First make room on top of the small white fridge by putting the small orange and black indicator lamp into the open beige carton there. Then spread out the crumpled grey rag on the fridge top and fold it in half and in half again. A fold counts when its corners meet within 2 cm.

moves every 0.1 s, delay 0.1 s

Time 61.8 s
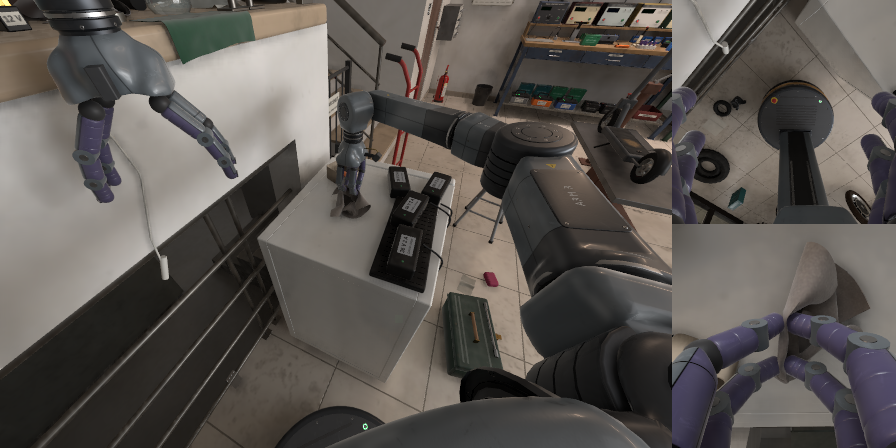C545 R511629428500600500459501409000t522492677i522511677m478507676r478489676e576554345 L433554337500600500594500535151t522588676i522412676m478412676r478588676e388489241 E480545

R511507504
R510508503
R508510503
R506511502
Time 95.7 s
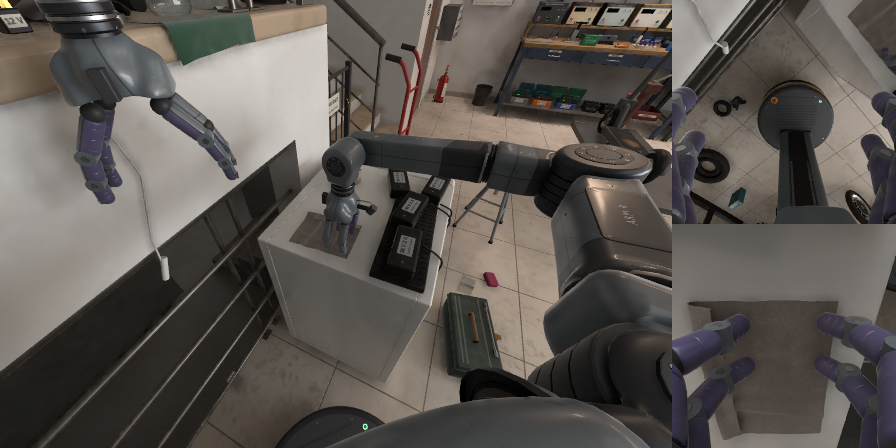C545 R502639379500600501465501406058t522461676i522538676m478539676r478461676e598558335 L433555337500600500594500535151t522588676i522412676m478412676r478588676e388489241 E480545

R500505500
R499505499
R500506499
R500505500
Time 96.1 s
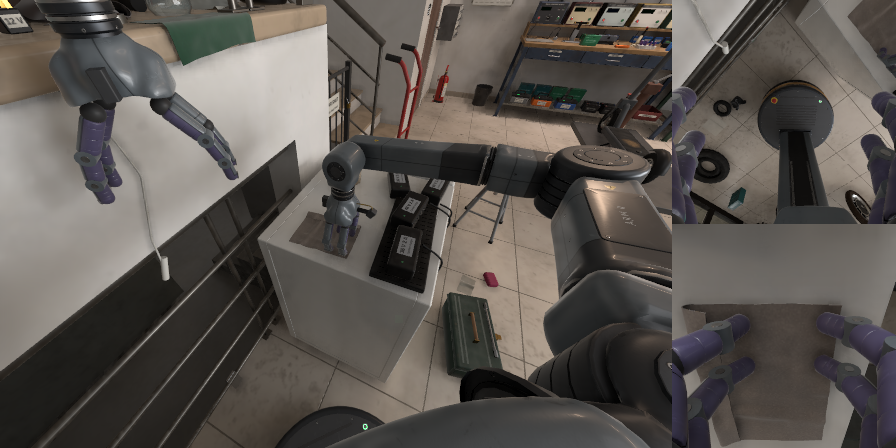C545 R502642379500600501465501406058t522461676i522538676m478539676r478461676e598559335 L433555337500600500594500535151t522588676i522412676m478412676r478588676e388489241 E480545

R500500500
hold
hold
hold
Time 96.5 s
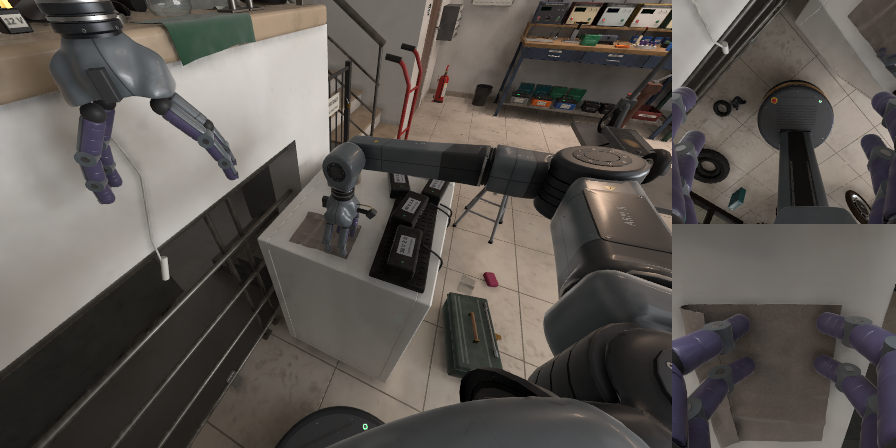C545 R502642379500600501465501406058t522461676i522538676m478539676r478461676e598559335 L433555337500600500594500535151t522588676i522412676m478412676r478588676e388489241 E480545

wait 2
Rt500497500i500503500m500503500r500497500
R502500503t500489500i500511500m500513500r500489500
R503501508t500481500i500519500m500524499r500481500
R504501510t500476500i500525500m500534498r500476500
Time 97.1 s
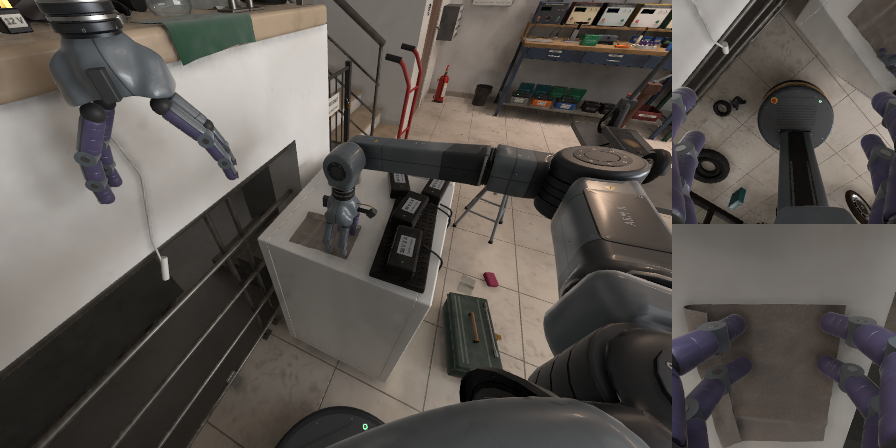C545 R503642380500600501465501406071t522454676i522545676m478545676r478455676e598559335 L433555337500600500594500535151t522588676i522412676m478412676r478588676e388489241 E480545

R504501510t500477500i500530500m500540496r500474500
R504501510t500477500i500536497m500535495r500473499
R504501510t500479500i500536495m500517500r500477499
R504500510i500525495m500502503r500485499
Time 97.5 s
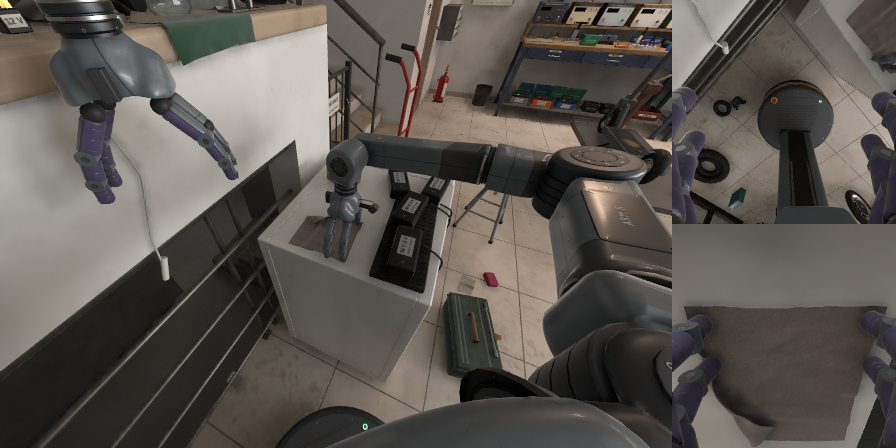C545 R504642384500600501465501406142t522423676i522584675m478590672r478422677e597559335 L433555337500600500594500535151t522588676i522412676m478412676r478588676e388489241 E480545

R504500510t500495500i500501500
R504501509t500498500i500489504m500495502r500499500
R503501509i500489504
R502501507i500495501m500499500
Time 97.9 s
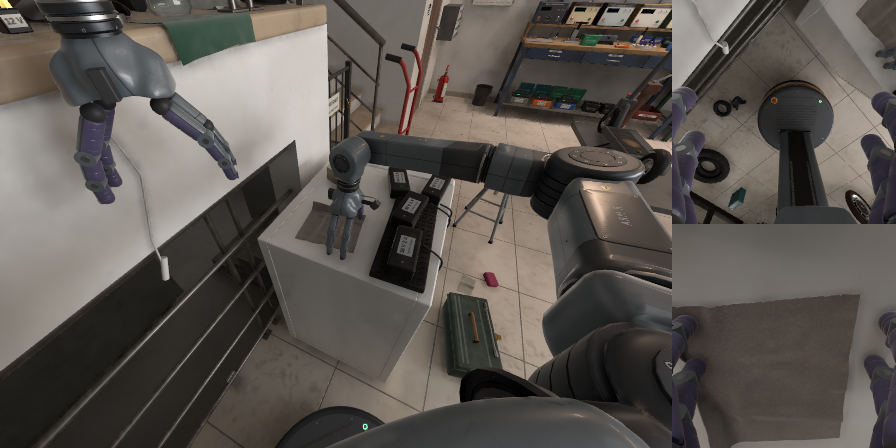C545 R506643389500600501465501406151t522413676i522591675m478588676r478412676e597559336 L433555337500600500594500535151t522588676i522412676m478412676r478588676e388489241 E480545

hold
R500501500i500499500
hold
hold
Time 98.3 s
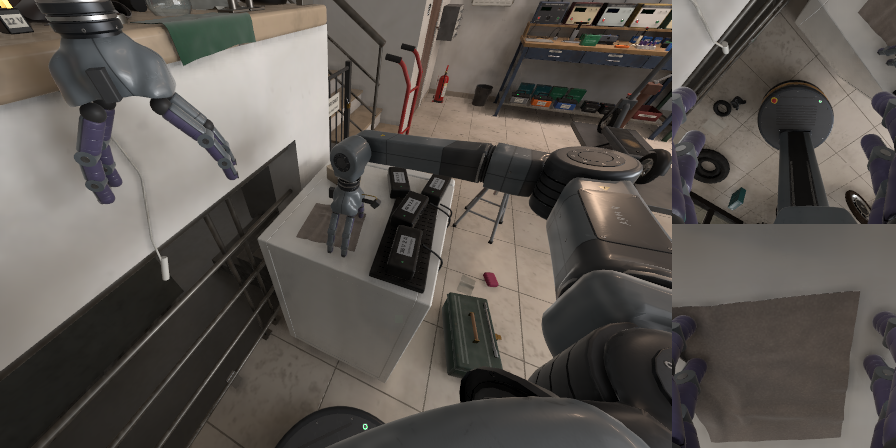C545 R506643390500600501465501406151t522412676i522588675m478588676r478412676e596559336 L433555337500600500594500535151t522588676i522412676m478412676r478588676e388489241 E480545

R500496500
R500492501
R500489501
R500489500
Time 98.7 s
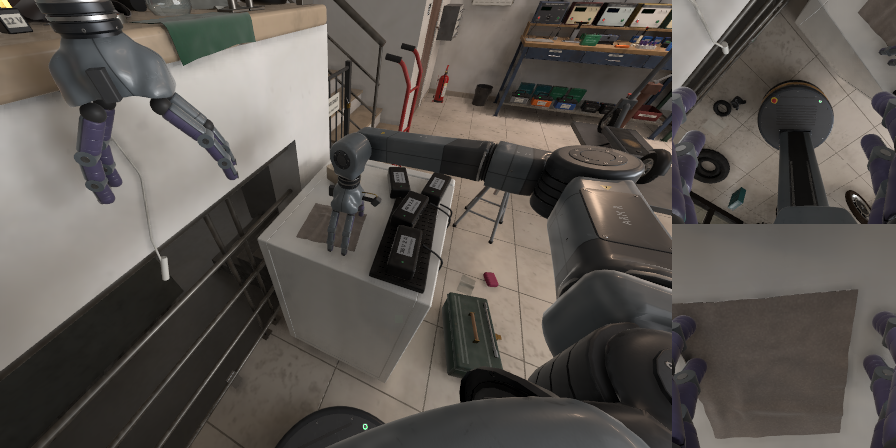C545 R506641390500600501465501406151t522412676i522588676m478588676r478412676e596559336 L433555337500600500594500535151t522588676i522412676m478412676r478588676e388489240 E480545

R500493499
hold
hold
hold
R499495502t500509500i500491500m500491500r500509500
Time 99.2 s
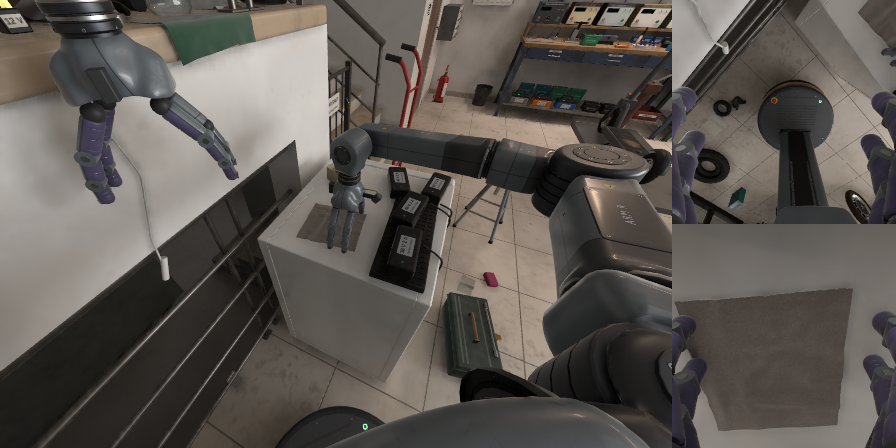C545 R506638390500600501465501406151t522412676i522588676m478588676r478412676e597558335 L433555337500600500594500535151t522588676i522412676m478412676r478588676e388489241 E480545

R499490504t500512500i500487500m500488500r500512500
R498485507500499500500t500511500i500488500m500488500r500511500
R497482510t500507500i500489500m500489500r500511500
R497481512499499500500t500505500i500488500m500488500r500511500
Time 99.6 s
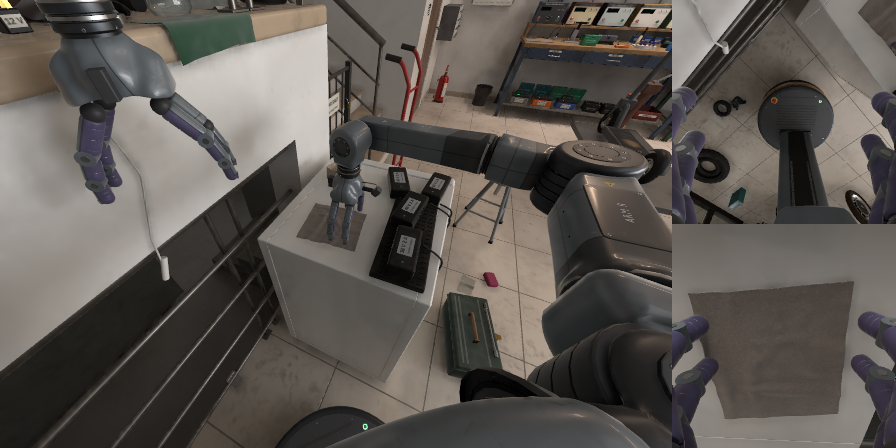C545 R506633393500600501466501406130t522425676i522574676m478575676r478425676e596557336 L433555337500600500594500535151t522588676i522412676m478412676r478588676e388489241 E480545

R497484513t500505500i500488500m500488500r500511500
R497486514500499500500t500506500i500488500m500489500r500511500
R496489513500498500500t500507500i500488500m500488500r500511500
R496493514t500508499i500488500m500488500r500512500
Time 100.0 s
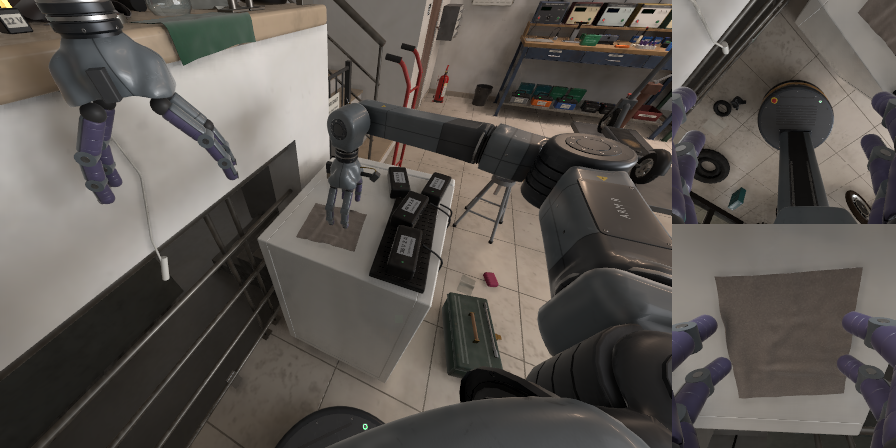C545 R504626398500600500468500405108t522432677i522560676m478560676r478439676e592555338 L433555337500600500594500535151t522588676i522412676m478412676r478588676e388489241 E480545

R496497515500499500500t500509499i500488500m500488500r500512500
R496500515t500509500i500488500m500488500r500512500
R497502515t500510500i500488500m500488500r500512500
R497504516t500510500i500488500m500488500r500512500
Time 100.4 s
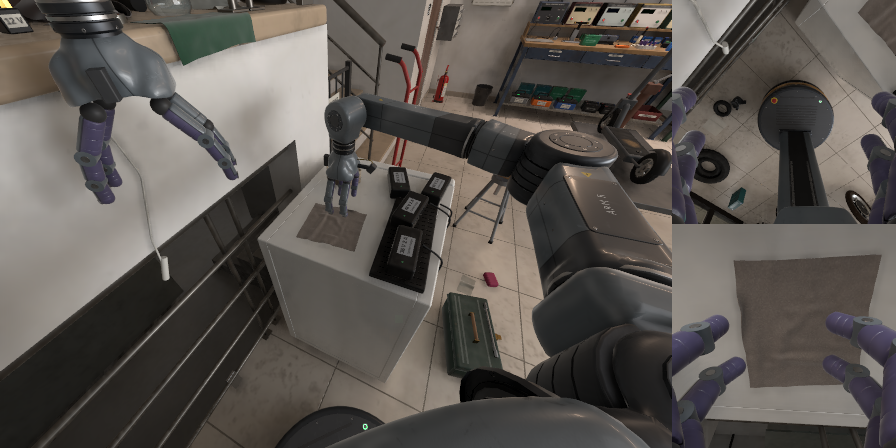C545 R503625405500600499469499405082t522444676i522545676m478545676r478454676e587555340 L433555337500600500594500535151t522588676i522412676m478412676r478588676e388489241 E480545

R496506517t500510500i500488500m500488500r500512500
R496508517t500512500i500488500m500488500r500512500
R497509515t500512500i500488500m500488500r500513500
R498508512t500512500i500495500m500495500r500511500
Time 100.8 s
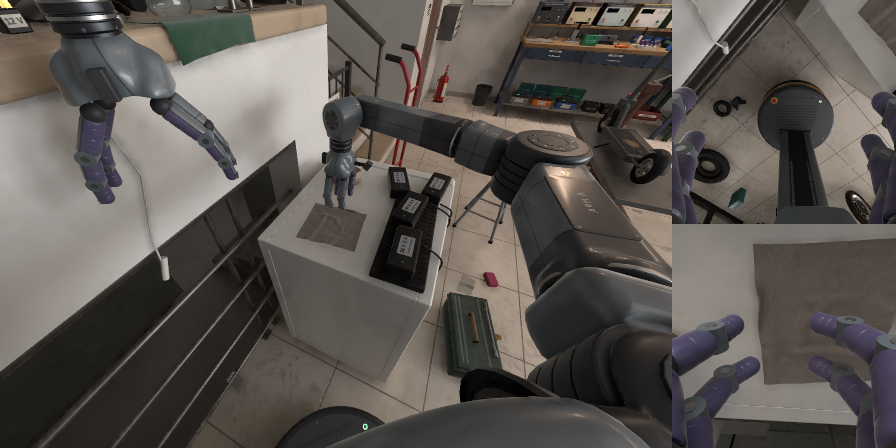C545 R501628413500600499469499405053t522458676i522530676m478531676r478468676e581556343 L433555337500600500594500535151t522588676i522412676m478412676r478588676e388489241 E480545

R498507509t500512500i500495500m500494500r500506500
R499504505t500512500i500497500r500504500
Rt500502500i500494499m500494499r500506499
Rt500511496i500480493m500480493r500519493
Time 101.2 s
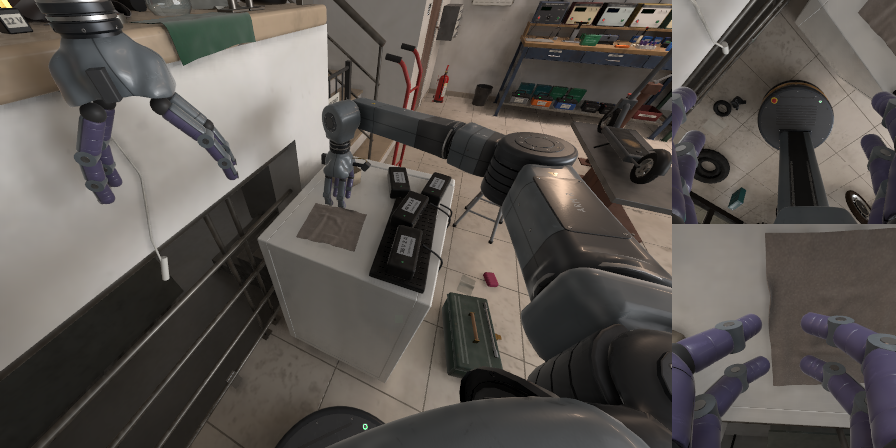C545 R500631416500600500469500405031t522473676i522524676m478524676r478477676e578558344 L433555337500600500594500535151t522588676i522412676m478412676r478588676e388489240 E480545

Rt500502499i500497499m500497499r500503499
Rt500512497i500488496m500488496r500511496
Rt500499502i500510503m500510503r500489503
Ri500509503m500509503
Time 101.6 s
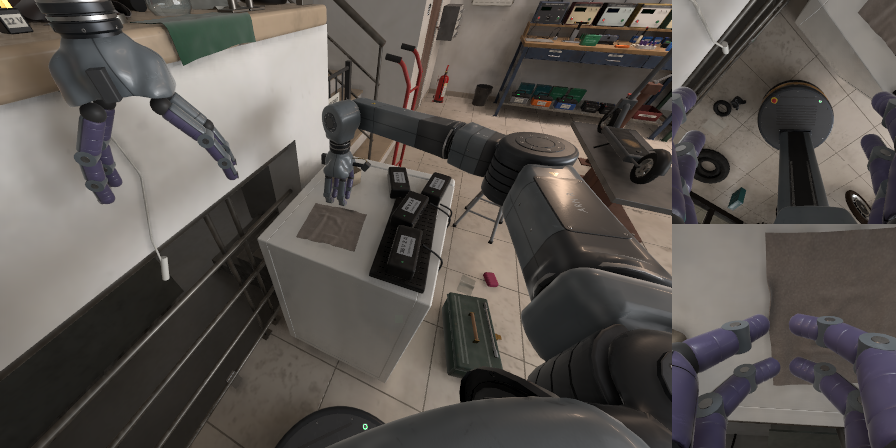C545 R500631416500600500469500405012t522481673i522512672m478512673r478488673e578558344 L433555337500600500594500535151t522588676i522412676m478412676r478588676e388489241 E480545

hold
hold
R501502499r500499501
R501504499
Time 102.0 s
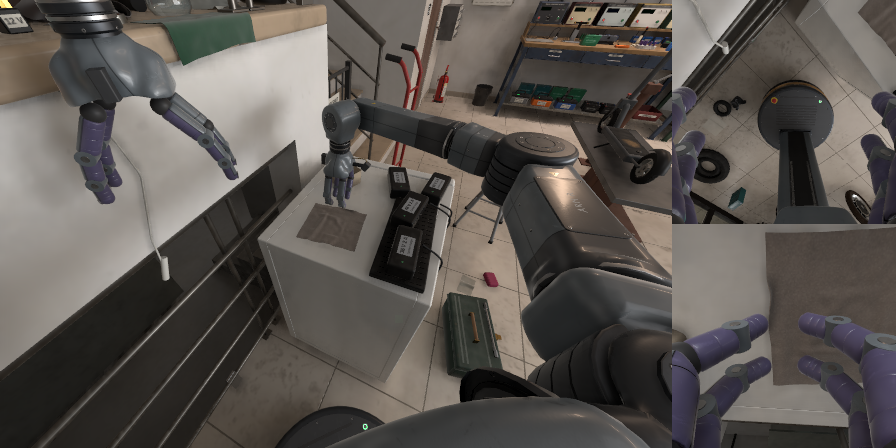C545 R500631416500600500469500405026t522477676i522522676m478522676r478477675e578558344 L433555337500600500594500535151t522588676i522412676m478412676r478588676e388489241 E480545

R500506500
R499507500
R500509499
R500509499500499500500
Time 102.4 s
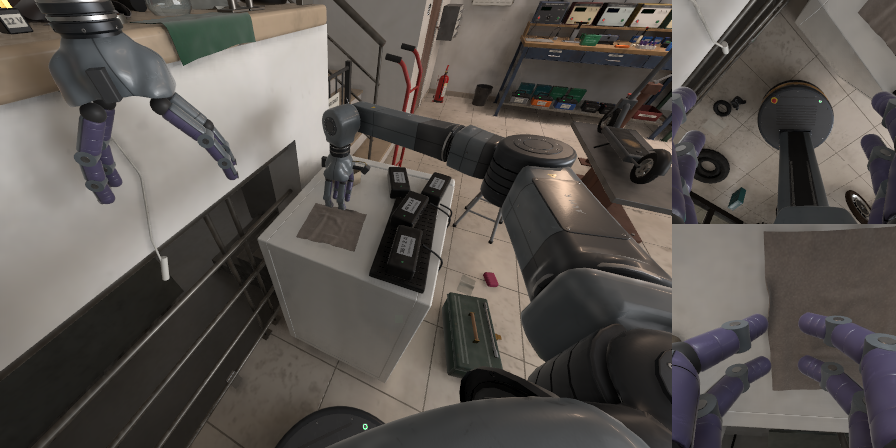C545 R500634416500600500469500405026t522477676i522523676m478523676r478477676e578559344 L433555337500600500594500535151t522588676i522412676m478412676r478588676e388489241 E480545

R501509499
R501508499
R501506500
R500504500
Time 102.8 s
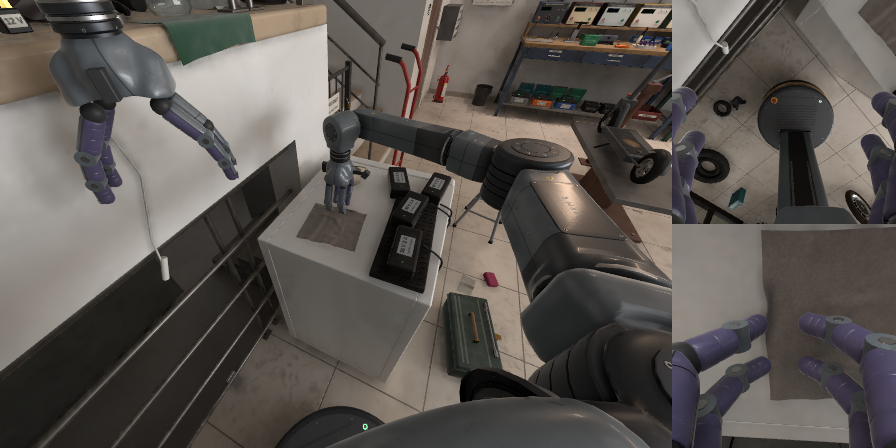C545 R501637415500600500470500405026t522477676i522523676m478523676r478477676e578560344 L433555337500600500594500535151t522588676i522412676m478412676r478588676e388489241 E480545

hold
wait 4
R500500500
R500502500
R501503501
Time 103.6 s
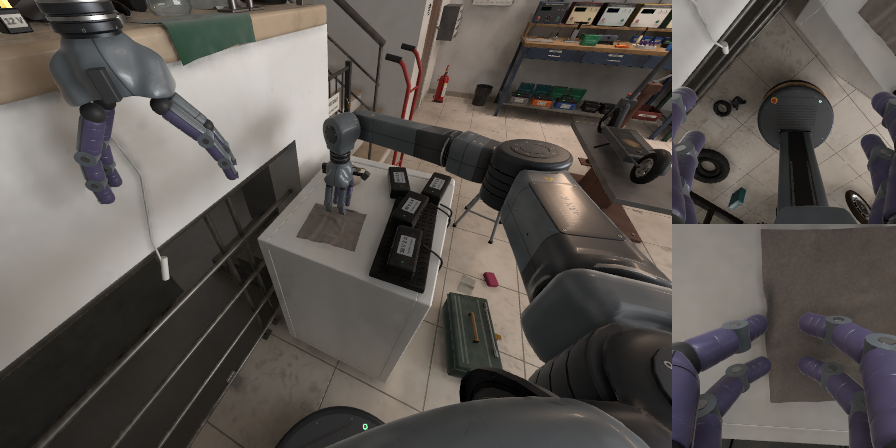C545 R501638416500600500470500405026t522477676i522523676m478523676r478477676e578560344 L433555337500600500594500535151t522588676i522412676m478412676r478588676e388489241 E480545

R501504501
R500505500
R499505500
R500505500
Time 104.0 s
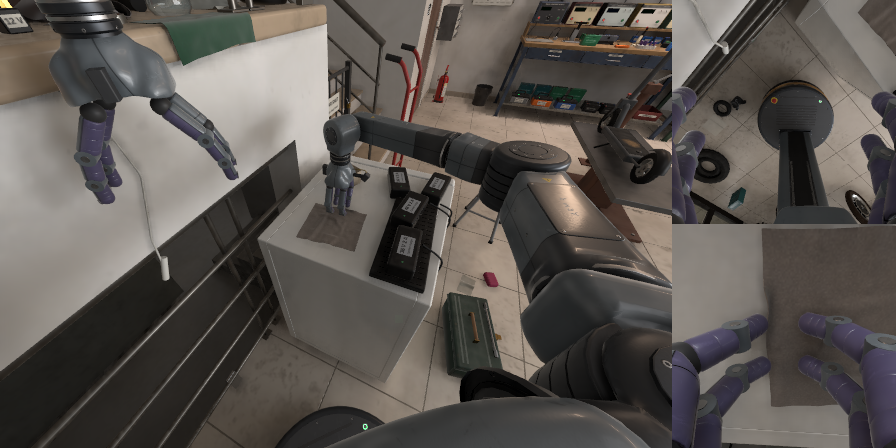C545 R501640416500600500470500405026t522477676i522523676m478523676r478477676e578561344 L433555337500600500594500535151t522588676i522412676m478412676r478588676e388489241 E480545

R500505500
R500505500
R500503500
R500500500
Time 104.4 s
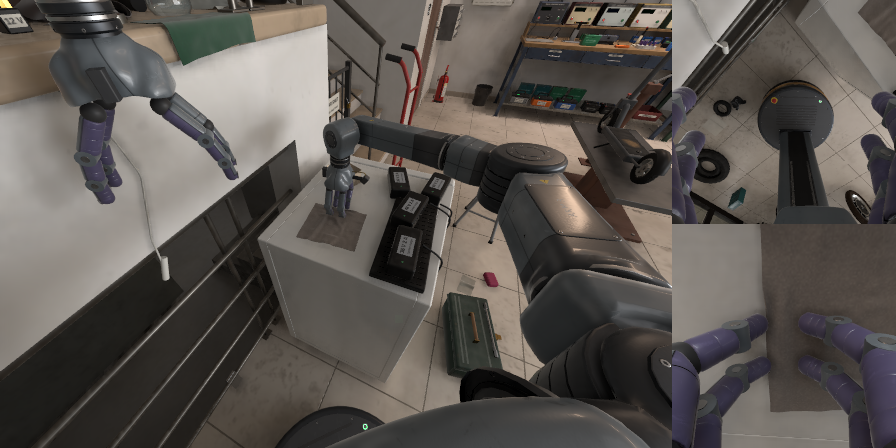C545 R501642416500600500470500405026t522477676i522522676m478522676r478477676e577562344 L433555337500600500594500535151t522588676i522412676m478412676r478588676e388489241 E480545

hold
R500500500
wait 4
R500501500m500501500
R500502500
hold
R500503500
hold
hold
Rt500505500i500496500m500496500r500505500
hold
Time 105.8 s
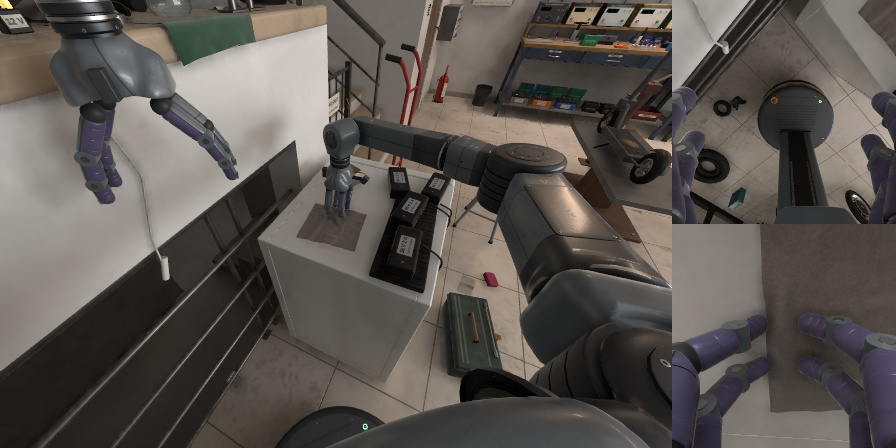C545 R501642416500600500470500405026t522477676i522522676m478523676r478477676e577562344 L433555337500600500594500535151t522588676i522412676m478412676r478588676e388489241 E480545

Ri500496500m500496500r500505500
Rt500505500i500496500m500496500r500505500
Ri500496500m500496500r500505500
Rt500504500m500496500r500505500
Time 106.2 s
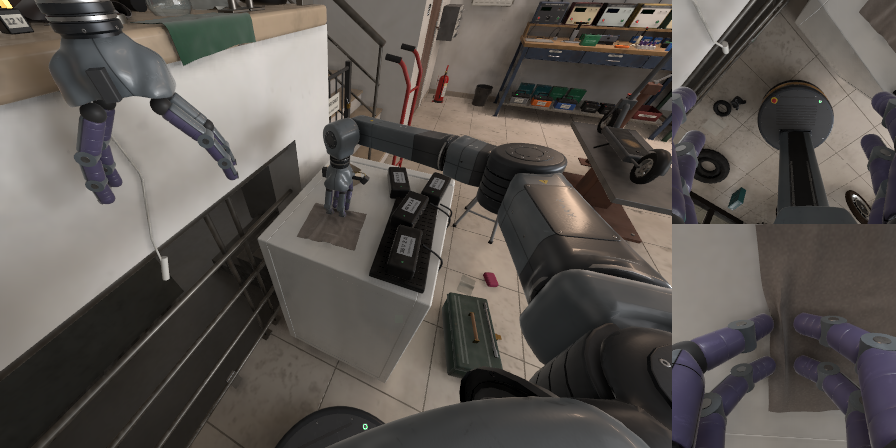C545 R500642416500600500470500405015t522483676i522518675m478518675r478483676e577562344 L433555337500600500594500535151t522588676i522412676m478412676r478588676e388489241 E480545

R501503500t500505500i500496500m500496500r500505500
Ri500497501m500496501r500505500
Rt500504500i500497501m500496501r500505500
Rt500504500i500496500m500496500r500505500
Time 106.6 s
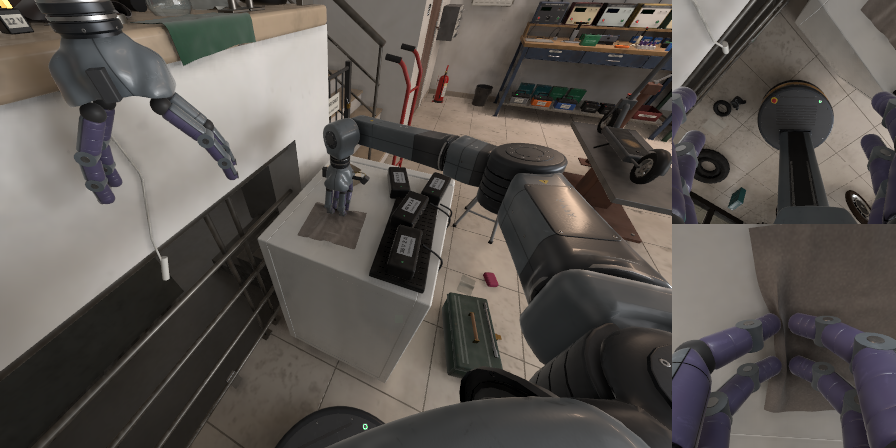C545 R501642416500600500470500405005t522489676i522513675m478513675r478489676e577562344 L433555337500600500594500535151t522588676i522412676m478412676r478588676e388489241 E480545

R501504500t500504500i500496500m500495500r500505500
Rt500505500i500496500m500495500r500506500
R501504500t500505500i500495500m500498500
R501504500500500499500t500504500i500494500m500500499r500502499
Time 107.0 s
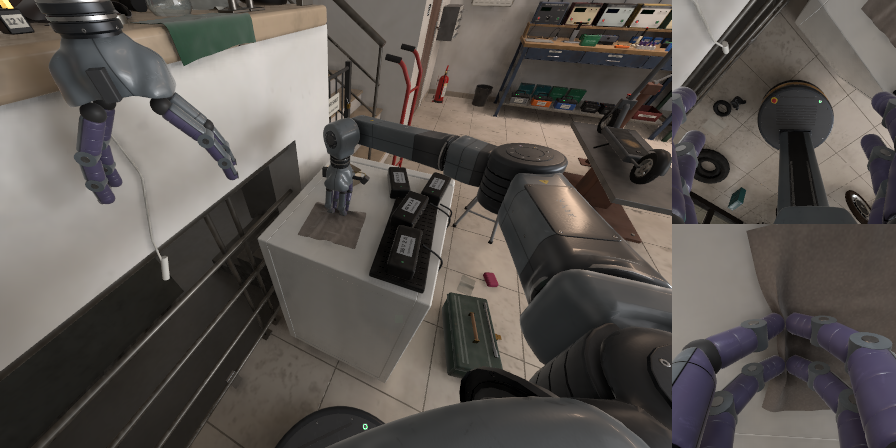C545 R501642416499600500470500405000t522492677i522511676m478511677r478492677e577562344 L433555337500600500594500535151t522588676i522412676m478412676r478588676e388489241 E480545

Rt500505497i500493497m500492497r500508496
Rt500509495i500488495m500487495r500513494
R501504500t500512494i500485493m500483494r500516493
Rm500484494
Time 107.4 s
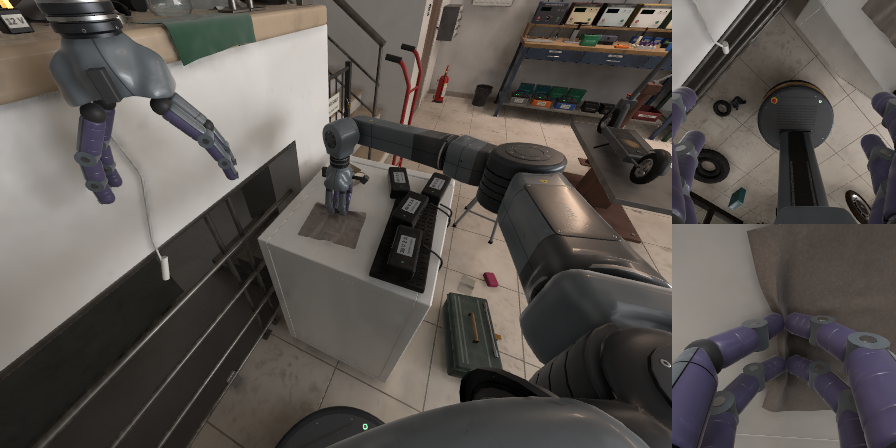C545 R501642416500600500470500405000t522492677i522511677m478511676r478493677e577562344 L433555337500600500594500535151t522588676i522412676m478412676r478588676e388489241 E480545

hold
R500501500t500516492i500479490m500478490r500522489
Rt500523488i500470484m500469483r500531482
R501500499t500524487i500468482m500467482r500533481
R501497498
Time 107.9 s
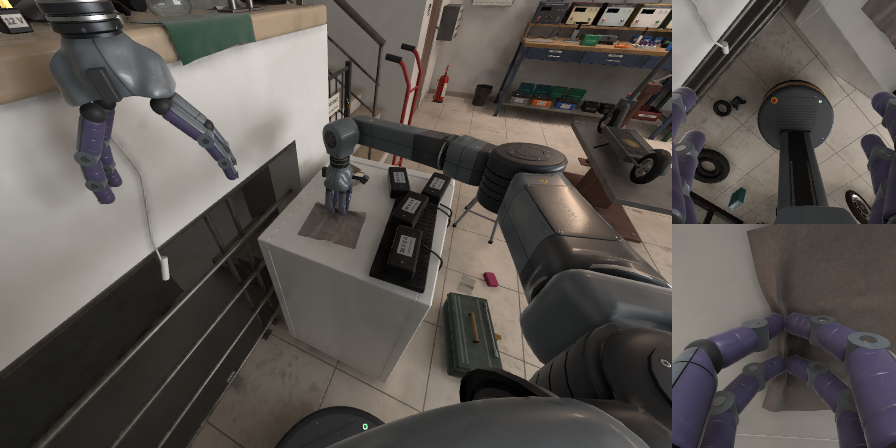C545 R500642416500600500470500405000t522493677i522510676m478510676r478492677e577562344 L433555337500600500594500535151t522588676i522412676m478412676r478588676e388489241 E480545

R500495498
R499493499
R499493499
R499494498
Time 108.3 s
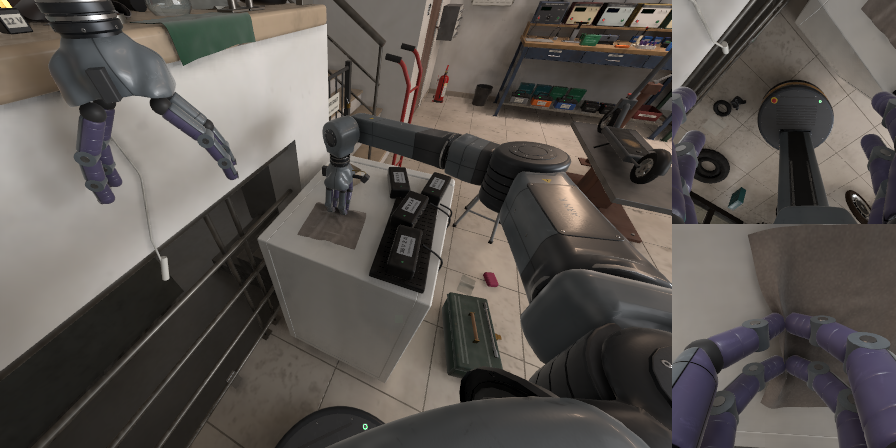C545 R501640415500600500470500405000t522493677i522510676m478510676r478492677e578561344 L433555337500600500594500535151t522588676i522412676m478412676r478588676e388489241 E480545

R499495498
R500495499
R500497499
hold
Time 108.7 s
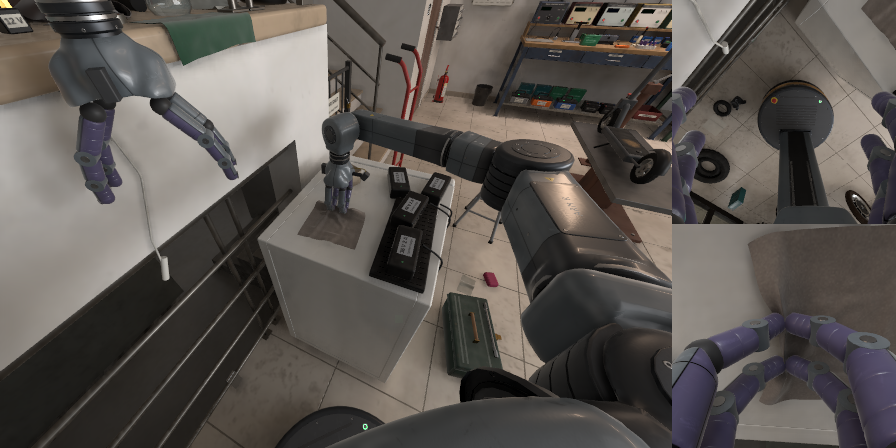C545 R500638415500600500470500405000t522493677i522510676m478510676r478492677e578560344 L433555337500600500594500535151t522588676i522412676m478412676r478588676e388489241 E480545

hold
hold
hold
R499497498501501500500
R498495496502501499500
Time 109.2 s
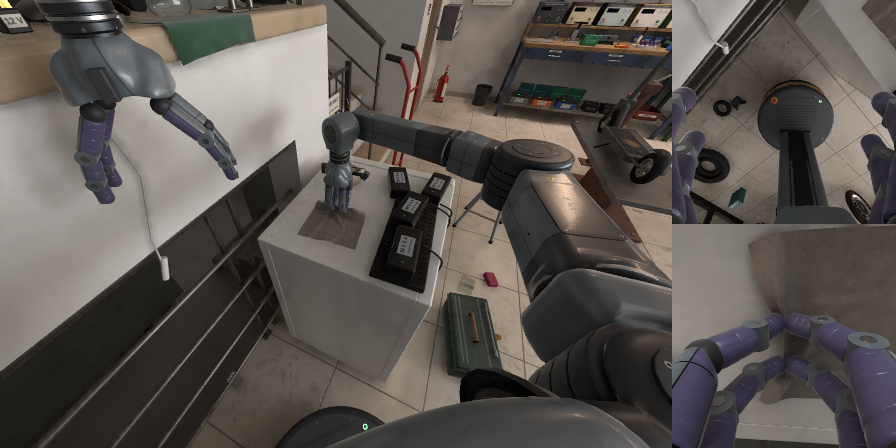C545 R500638414500600500470500405000t522493677i522510676m478510676r478492677e578560344 L433555337500600500594500535151t522588676i522412676m478412676r478588676e388489241 E480545

R498494494503500499500
R498493492504500499500
R498492492504500499500
R496492491504500498500
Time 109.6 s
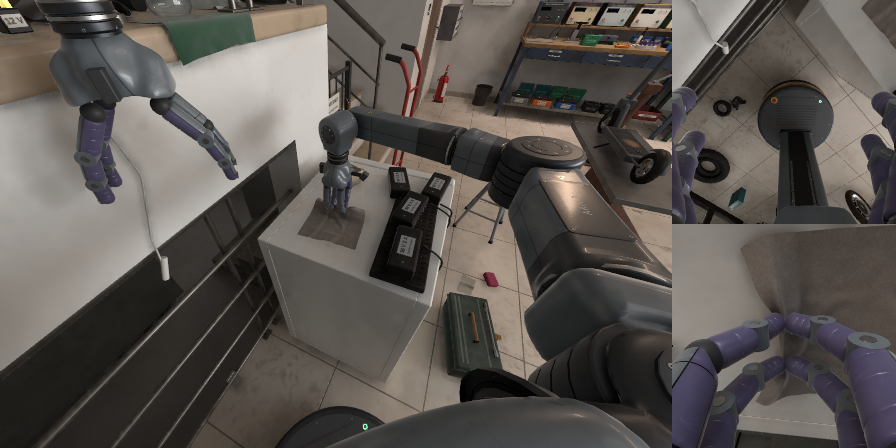C545 R499635412502600506469506405000t522493677i522510676m478510676r478492677e581559343 L433555337500600500594500535151t522588676i522412676m478412676r478588676e388489241 E480545

R495493489505500498500
R496494489505500498500
R496494489505500498500
R496494489505500498500
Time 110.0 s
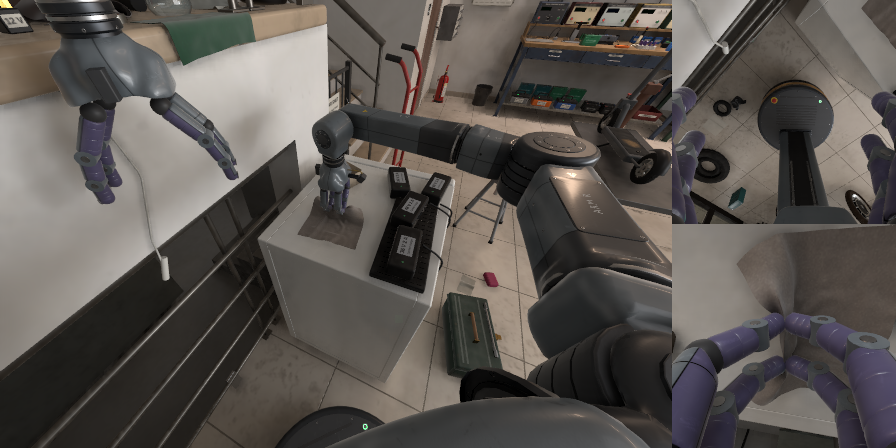C545 R498632407505599513469514406000t522493677i522510676m478510676r478492677e584557342 L433555337500600500594500535151t522588676i522412676m478412676r478588676e388489241 E480545

R496495489505500498500
R496496488505500498500
R496499488506500498500
R496500488506500498500
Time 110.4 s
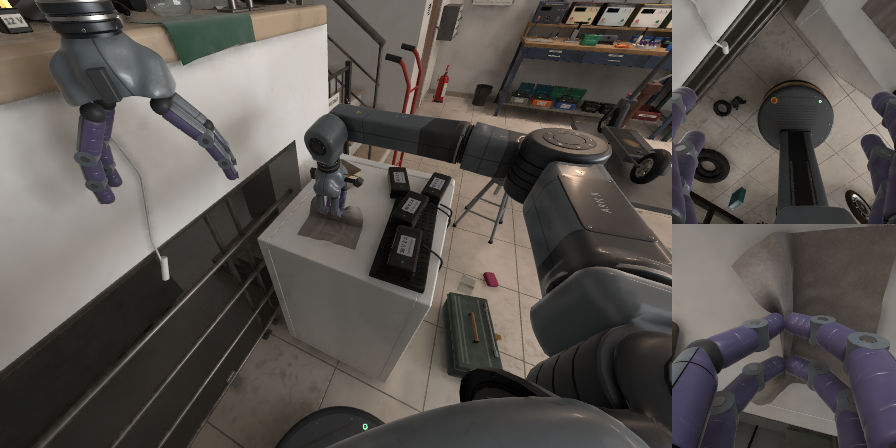C545 R496630403507597522470523408000t522493677i522510676m478510676r478492677e586555341 L433555337500600500594500535151t522588676i522412676m478412676r478588676e388489241 E480545

R497501488505500498500
R497501488505500498500
R496502489505500498500
R496502490505500498500
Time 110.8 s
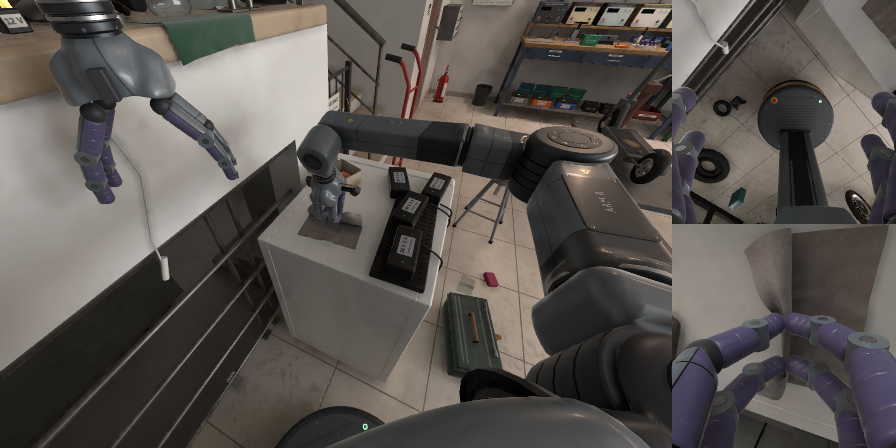C545 R495630398510595530471532410000t522493677i522510676m478510676r478492677e587554341 L433555337500600500594500535151t522588676i522412676m478412676r478588676e388489241 E480545

R497502492504500499500
R498502494503500499500
R500502496
R500501498r500534481
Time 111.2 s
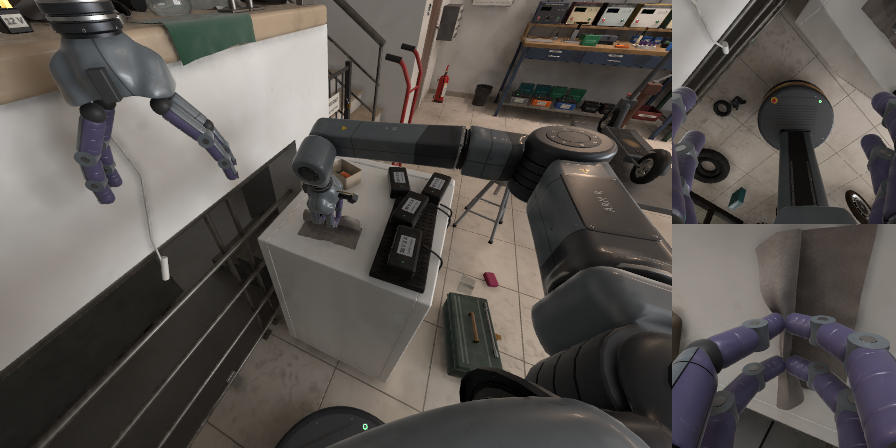C545 R494631395512593536471538412000t522493677i522510676m478510676r478492677e587554341 L433555337500600500594500535151t522588676i522412676m478412676r478588676e388489241 E480545

R500500500
hold
hold
hold
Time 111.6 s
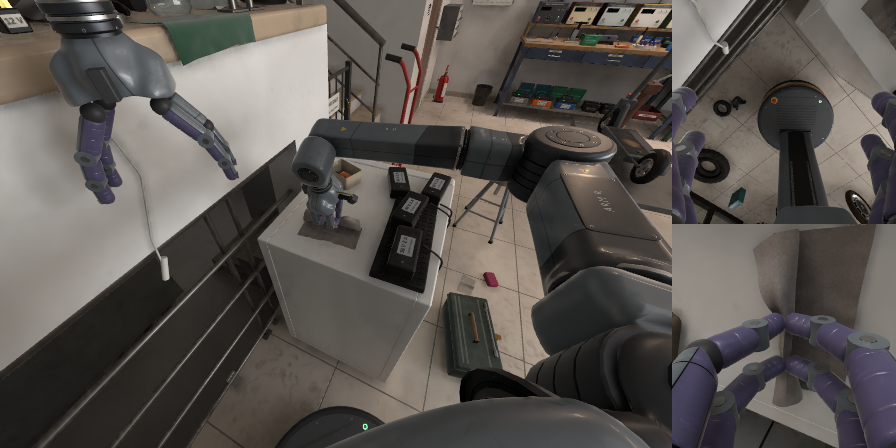C545 R494631395512593536471537412000t522493677i522510676m478510676r478492677e586554341 L433555337500600500594500535151t522588676i522412676m478412676r478588676e388489241 E480545

hold
hold
hold
R499501498501500500500
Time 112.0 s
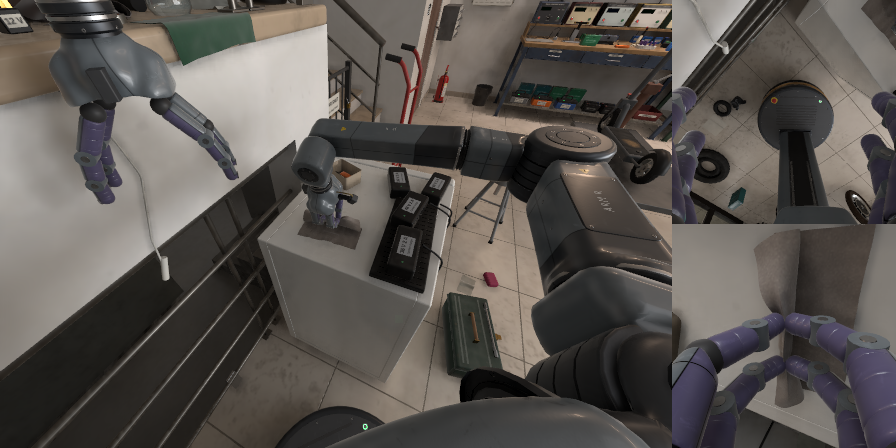C545 R494631395512593536471537412000t522493677i522510676m478510676r478492677e586554341 L433555337500600500594500535151t522588676i522412676m478412676r478588676e388489241 E480545

R498502496502500500500
R498503494503500499500
R498504492503499499500
R497505491504499499500
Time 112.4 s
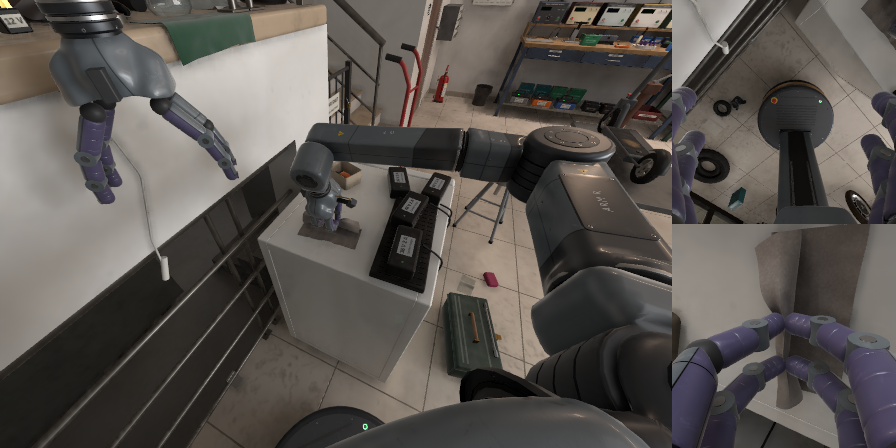C545 R493632393512591539472541413000t522493677i522510676m478510676r478492677e586554341 L433555337500600500594500535151t522588676i522412676m478412676r478588676e388489241 E480545

R498506491504500499500
R498507491504500499500
R498507492504500498500
R497507492503500498500e493498502
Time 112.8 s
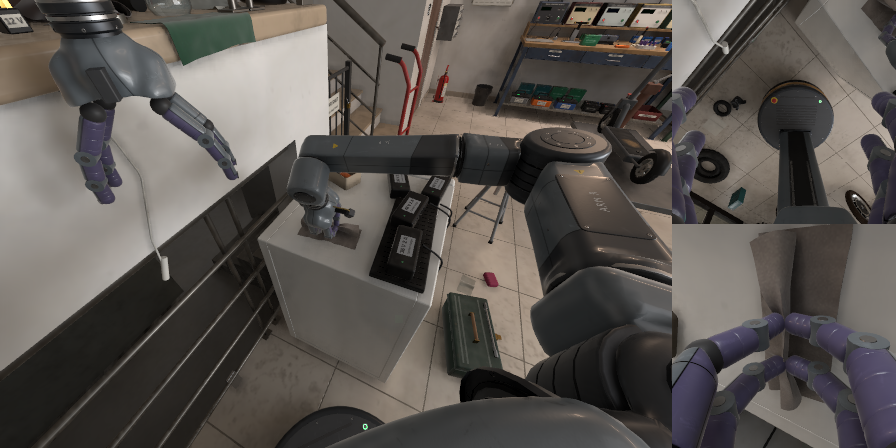C545 R492635389514589544473546416000t522493677i522510676m478510676r478492677e586555341 L433555337500600500594500535151t522588676i522412676m478412676r478588676e388489241 E480545

R497506494502500499500
R498505496502500500500
R499505496
R500502498501500500500
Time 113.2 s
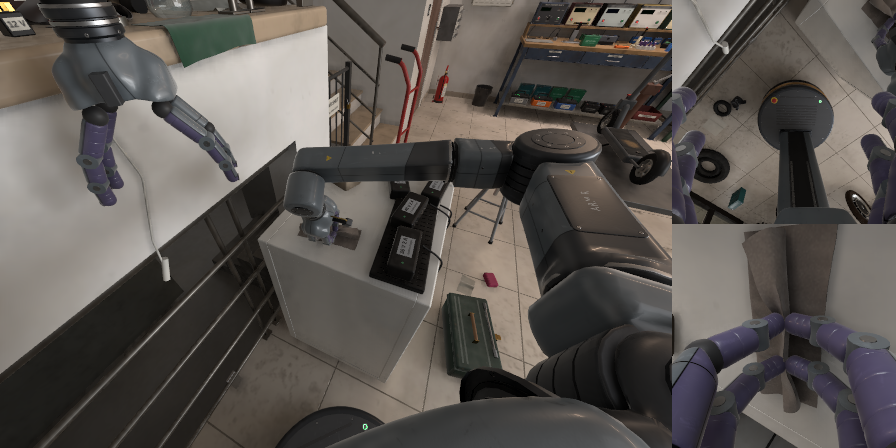C545 R491639387515587547474549417000t522493677i522510676m478510676r478492677e584555342 L433556337500600500594500535151t522588676i522412676m478412676r478588676e388489241 E480545

hold
hold
hold
hold
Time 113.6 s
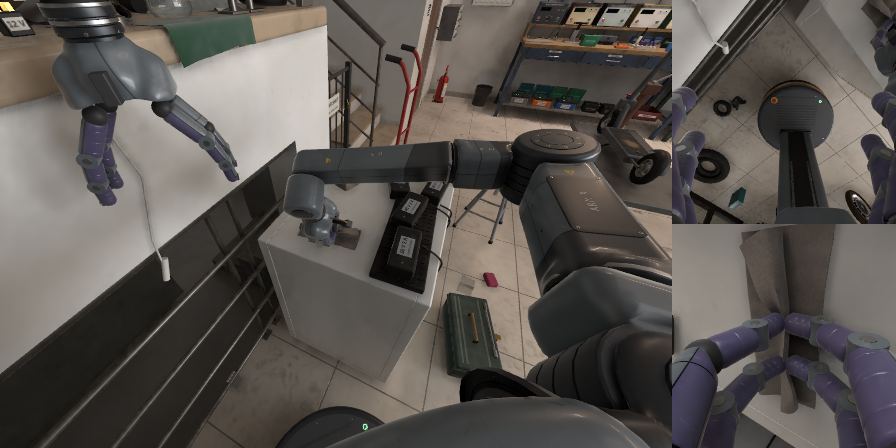C545 R491639386515587548474550417000t522493677i522510676m478510676r478492677e584555342 L433556337500600500594500535151t522588676i522412676m478412676r478588676e388489241 E480545

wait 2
R500500500501500499500
R499501499502500499500
R499502497503500499500
R499503497503500499500
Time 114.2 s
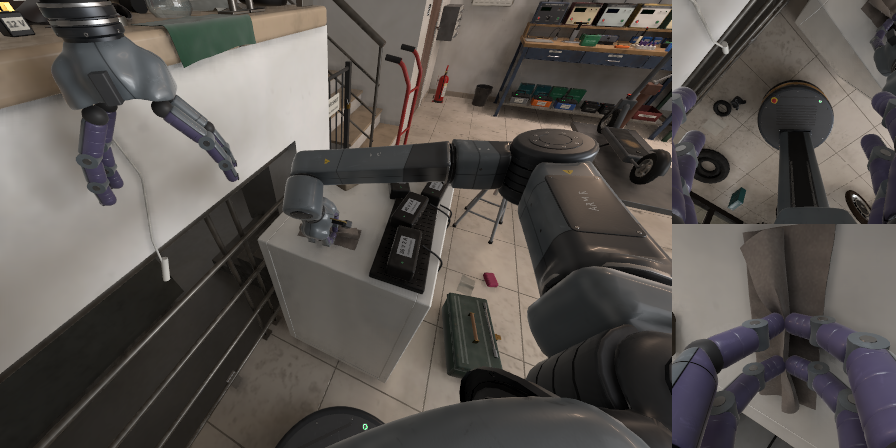C545 R491639386515586549474551418000t522493677i522510676m478510676r478492677e583555342 L433556337500600500594500535151t522588676i522412676m478412676r478588676e387489241 E480545

R499503497503500499500
R499503497504500498500
R499503498
R499502498502500499500
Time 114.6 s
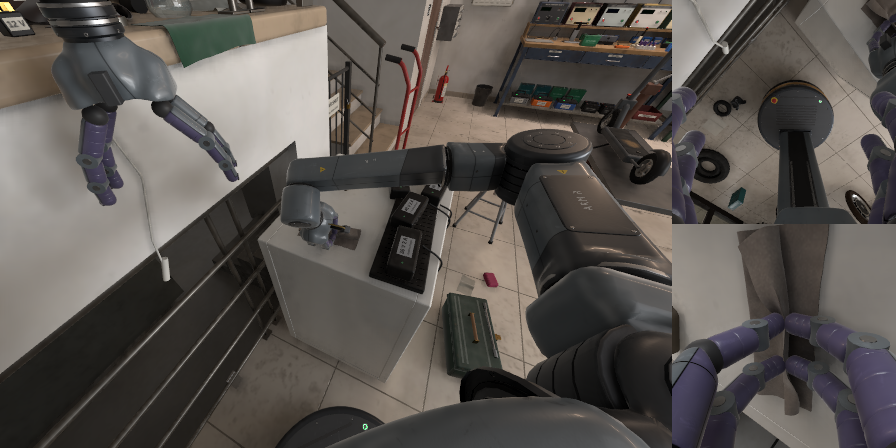C545 R491640385517583553475556421000t522493677i522510676m478510676r478492677e581556343 L433556337500600500594500535151t522588676i522412676m478412676r478588676e387489241 E480545

R500501499
hold
hold
hold
R500498499494500502500i500469484r500533481
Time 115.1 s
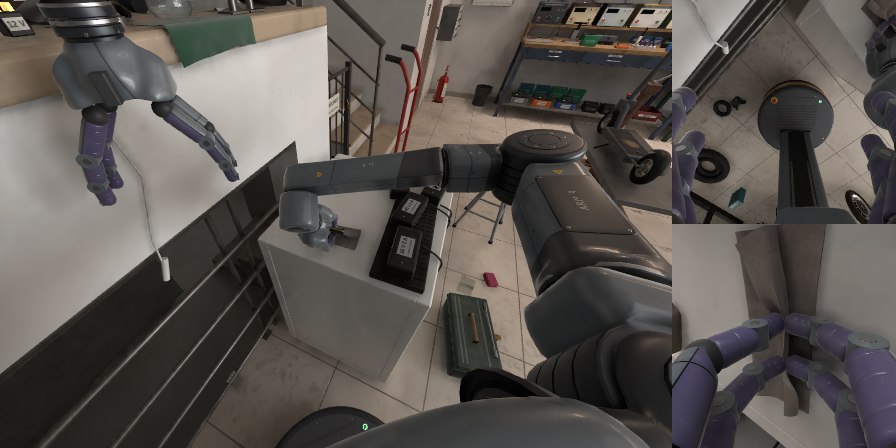C545 R490641385518582555476558422000t522493677i522510676m478510676r478492677e580556343 L433556337500600500594500535151t522588676i522412676m478412676r478588676e387489241 E480545

R500495499488500505500t500516492i500477489m500476488r500524487
R501496500486500505500t500501497i500494496m500494496r500505495
R501499501486500505500t500491499i500506499m500506499r500492498
R500502501486500505500t500490499i500508500m500508500r500490499
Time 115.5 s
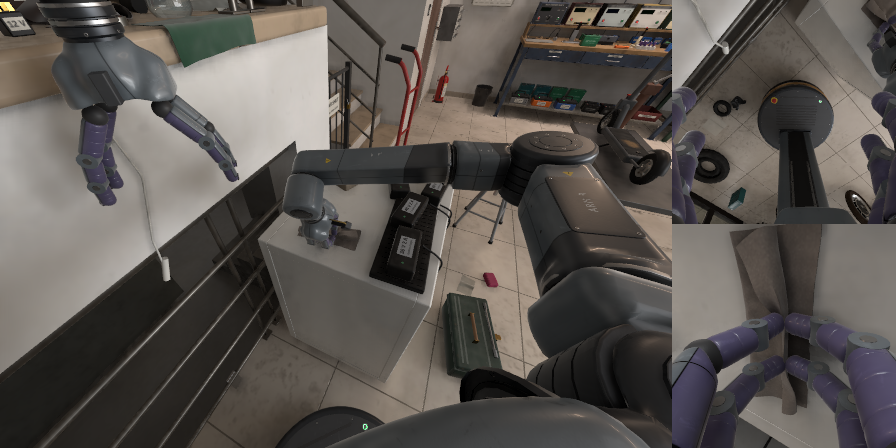C545 R490640384514590542473545415000t522492677i522510676m478510676r478492677e584556342 L433556337500600500594500535151t522588676i522412676m478412676r478588676e387489241 E480545

R500502501486500505500t500490500i500510501m500510501r500490500
R500502501486500505500t500496500i500505501m500505501r500495501
R500501500486500505500t500500501i500501500m500501500
R500500499486500505500t500503500i500495499m500494499r500504499
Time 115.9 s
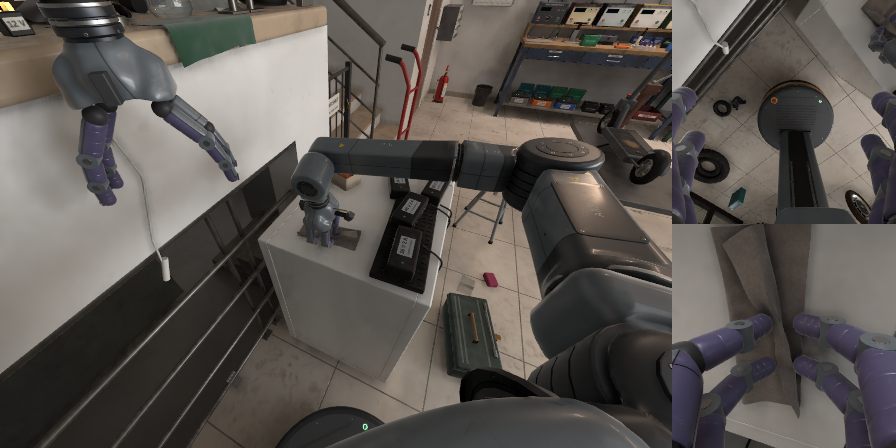C545 R490641384507597522470523407018t522481675i522518676m478518676r478482675e586559341 L433556337500600500594500535151t522588676i522412676m478412676r478588676e388489241 E480545

R499500497487500505500t500508497i500487495m500486495r500513495
R499500494490500503500t500501500i500500501m500501500r500500501
R498501492493500502500t500498501i500504502r500496502
R497501489
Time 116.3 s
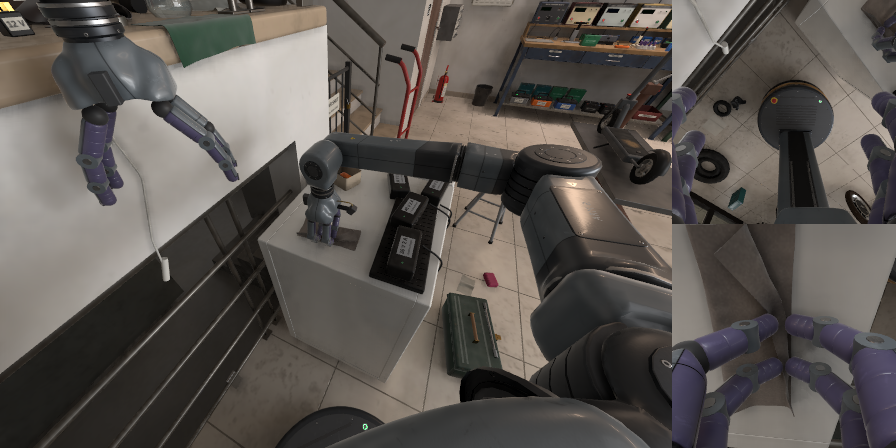C545 R489641381501600503469503405005t522486674i522511673m478510673r478489673e587561340 L433556337500600500594500535151t522588676i522412676m478412676r478588676e387489241 E480545

R497500488m500503501
R496499488
R497498490i500501500
R497494491
